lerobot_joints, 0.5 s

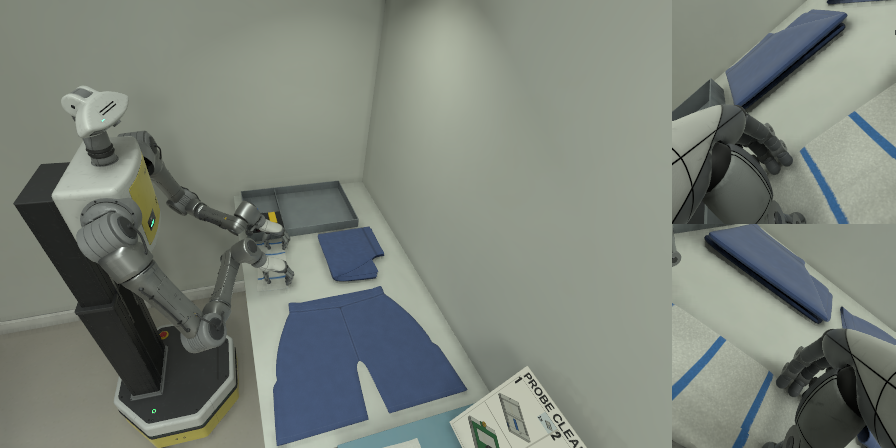R joints 26 22 -69 106 -7 -86 81, 512 -23 17, 2 0 -100, 100 -5 2, 56, tips 13 14 133, 25 87 136, 7 86 135, -11 87 132. L joints 7 25 -40 112 -3 -71 46, 529 171 16, 2 0 -100, -100 5 -2, 49, tips 13 -19 133, 25 -83 135, 6 -84 135, -11 -84 131. Torso joints 827. Base. Camera 438 -1007 1159, 23 73 -65, 97 -24 6
{"right_j1.pos": 25.8, "right_j2.pos": 21.7, "right_j3.pos": -68.9, "right_j4.pos": 105.7, "right_j5.pos": -6.5, "right_j6.pos": -85.6, "right_j7.pos": 80.6, "right_grip.pos": 54, "right_thumb_x.pos": 12.7, "right_thumb_y.pos": 14.2, "right_thumb_z.pos": 133.5, "right_index_x.pos": 24.6, "right_index_y.pos": 86.7, "right_index_z.pos": 135.6, "right_middle_x.pos": 6.7, "right_middle_y.pos": 86.2, "right_middle_z.pos": 135.3, "right_ring_x.pos": -11.3, "right_ring_y.pos": 86.9, "right_ring_z.pos": 131.7, "left_j1.pos": 6.6, "left_j2.pos": 25.1, "left_j3.pos": -39.9, "left_j4.pos": 111.7, "left_j5.pos": -3.5, "left_j6.pos": -71.4, "left_j7.pos": 46.0, "left_grip.pos": 47, "left_thumb_x.pos": 13.4, "left_thumb_y.pos": -18.6, "left_thumb_z.pos": 133.0, "left_index_x.pos": 24.7, "left_index_y.pos": -83.5, "left_index_z.pos": 135.3, "left_middle_x.pos": 6.4, "left_middle_y.pos": -83.9, "left_middle_z.pos": 135.3, "left_ring_x.pos": -11.4, "left_ring_y.pos": -83.6, "left_ring_z.pos": 131.3, "t1.pos": 827.2, "forward.pos": 0.0, "left.pos": 0.0, "turn_left.pos": 0.0}

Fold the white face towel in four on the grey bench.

{"right_j1.pos": 24.7, "right_j2.pos": 21.7, "right_j3.pos": -69.7, "right_j4.pos": 105.9, "right_j5.pos": -8.1, "right_j6.pos": -85.7, "right_j7.pos": 81.2, "right_grip.pos": 73, "right_thumb_x.pos": 10.5, "right_thumb_y.pos": -0.2, "right_thumb_z.pos": 132.8, "right_index_x.pos": 24.6, "right_index_y.pos": 90.4, "right_index_z.pos": 135.5, "right_middle_x.pos": 6.6, "right_middle_y.pos": 91.1, "right_middle_z.pos": 135.3, "right_ring_x.pos": -11.3, "right_ring_y.pos": 91.2, "right_ring_z.pos": 131.7, "left_j1.pos": 5.4, "left_j2.pos": 25.3, "left_j3.pos": -40.1, "left_j4.pos": 112.4, "left_j5.pos": -4.3, "left_j6.pos": -71.1, "left_j7.pos": 46.1, "left_grip.pos": 68, "left_thumb_x.pos": 11.0, "left_thumb_y.pos": -2.3, "left_thumb_z.pos": 132.7, "left_index_x.pos": 24.8, "left_index_y.pos": -88.1, "left_index_z.pos": 135.1, "left_middle_x.pos": 6.5, "left_middle_y.pos": -88.2, "left_middle_z.pos": 135.6, "left_ring_x.pos": -11.4, "left_ring_y.pos": -88.3, "left_ring_z.pos": 131.3, "t1.pos": 826.7, "forward.pos": -0.3, "left.pos": 0.1, "turn_left.pos": 0.0}
